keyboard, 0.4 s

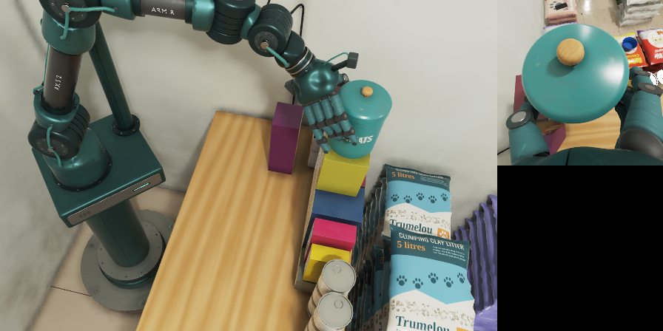R 215 672 589, 69 69 -23, -34 4 -94, 97, tips 0 -62 144, 35 78 145, 12 55 146, -12 52 147, -35 82 144. Camera 1157, 1 83 56, 100 -1 0

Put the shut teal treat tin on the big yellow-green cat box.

> z29 thumb 0 -14 0 index 0 16 -9 middle 0 16 0 ring 0 19 0 little 0 18 -12
